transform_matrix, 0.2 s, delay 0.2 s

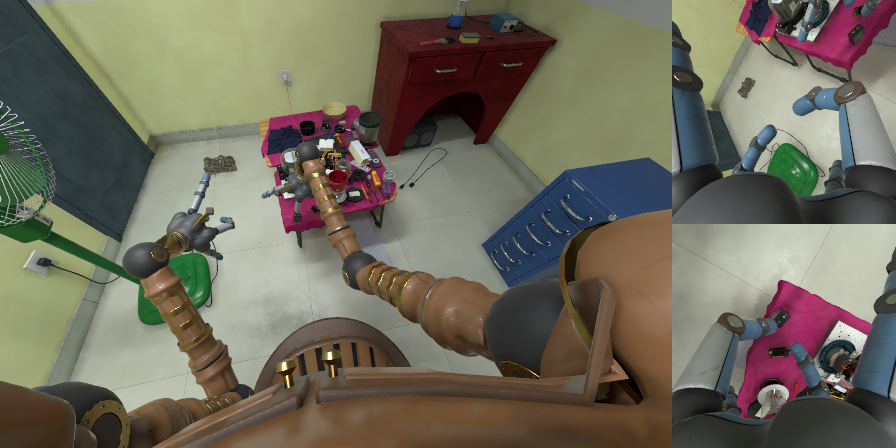R 735 27 108, 6 23 -97, 97 -26 -1, 36, tips 0 -28 179, 146 0 157, 0 28 179, -146 0 157. L 620 305 244, 79 -21 -57, -26 -97 0, 40, tips 0 30 163, 144 0 160, 0 -30 163, -144 0 159. Camera 104 -13 873, 55 -11 -83, -19 -98 0
right matrix: 0.254 0.966 0.057 0.735 0.937 -0.260 0.232 0.027 0.238 -0.005 -0.971 0.108; gripper: 0.036; thumb: 0.000 -0.028 0.179; index: 0.146 0.000 0.157; middle: 0.000 0.028 0.179; ring: -0.146 0.000 0.157
left matrix: 0.554 -0.260 0.791 0.620 -0.150 -0.966 -0.212 0.305 0.819 -0.001 -0.574 0.244; gripper: 0.040; thumb: 0.000 0.030 0.163; index: 0.144 0.000 0.160; middle: 0.000 -0.030 0.163; ring: -0.144 0.000 0.159

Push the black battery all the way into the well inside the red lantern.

right matrix: 0.259 0.964 0.060 0.730 0.936 -0.266 0.231 0.035 0.239 -0.003 -0.971 0.073; index: 0.146 0.000 0.158; ring: -0.146 0.000 0.158
left matrix: 0.554 -0.260 0.791 0.621 -0.150 -0.966 -0.212 0.305 0.819 -0.001 -0.574 0.244; index: 0.147 0.000 0.156; ring: -0.147 0.000 0.158
